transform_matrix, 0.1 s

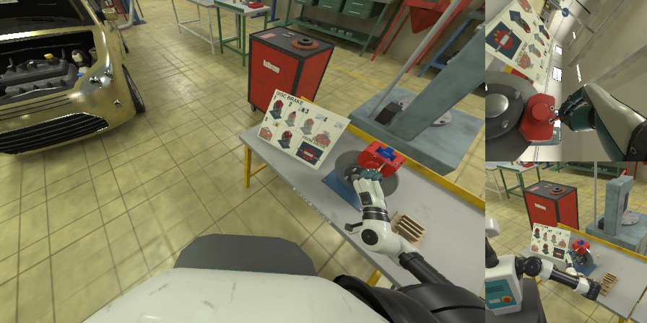R 389 -452 1012, 70 -71 -2, 67 66 35, 0, tips 15 43 124, 23 51 125, 6 52 125, -10 40 65, -21 39 59. Base. Camera 66 -2 1508, 59 3 -81, 5 -100 0
matrix: 0.233 0.671 0.704 0.389 0.255 0.656 -0.710 -0.452 -0.938 0.345 -0.018 1.012; gripper: 0.000; thumb: 0.015 0.043 0.124; index: 0.023 0.051 0.125; middle: 0.006 0.052 0.125; ring: -0.010 0.040 0.065; little: -0.021 0.039 0.059
base: 0.000 0.000 0.000

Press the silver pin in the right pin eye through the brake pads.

matrix: 0.234 0.671 0.704 0.395 0.255 0.656 -0.710 -0.459 -0.938 0.345 -0.018 1.013; thumb: 0.018 0.065 0.114; index: 0.020 0.040 0.120; middle: 0.005 0.041 0.119; ring: -0.010 0.040 0.063; little: -0.021 0.039 0.056
